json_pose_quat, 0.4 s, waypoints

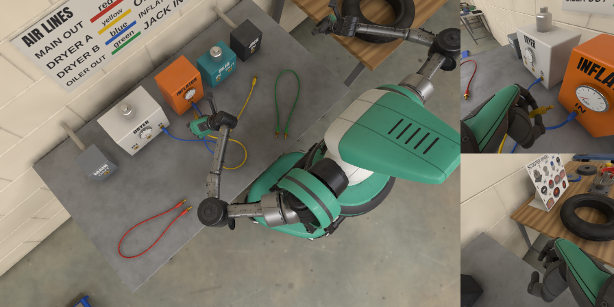R 486 -413 158, 50 39 -77, 26 -92 -30, 13, tips 18 27 106, 17 67 107, 7 44 74, -10 40 66, -22 39 59. L 539 225 109, 43 -27 -86, -31 -94 14, 2, tips 19 -35 106, 18 -58 107, 6 -45 62, -10 -42 56, -22 -42 51. Base. Camera 124 448 1347, 17 -17 -97, -69 -72 1
{"right": {"position": [0.486, -0.413, 0.158], "rotation": [0.183, -0.937, -0.081, -0.285], "gripper": 0.013, "thumb": [0.018, 0.027, 0.106], "index": [0.017, 0.067, 0.107], "middle": [0.007, 0.044, 0.074], "ring": [-0.010, 0.040, 0.066], "little": [-0.022, 0.039, 0.059]}, "left": {"position": [0.539, 0.225, 0.109], "rotation": [0.106, 0.956, -0.135, 0.240], "gripper": 0.002, "thumb": [0.019, -0.035, 0.106], "index": [0.018, -0.058, 0.107], "middle": [0.006, -0.045, 0.062], "ring": [-0.010, -0.042, 0.056], "little": [-0.022, -0.042, 0.051]}, "base": [0.000, 0.000, 0.000]}

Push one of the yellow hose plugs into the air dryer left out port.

{"right": {"index": [0.017, 0.067, 0.108], "middle": [0.007, 0.044, 0.075], "little": [-0.021, 0.040, 0.058]}, "left": {"position": [0.546, 0.339, 0.102], "rotation": [0.099, 0.965, -0.032, 0.241], "gripper": 0.000, "thumb": [0.021, -0.058, 0.091], "index": [0.023, -0.036, 0.093], "middle": [0.007, -0.045, 0.062], "ring": [-0.010, -0.042, 0.057]}}
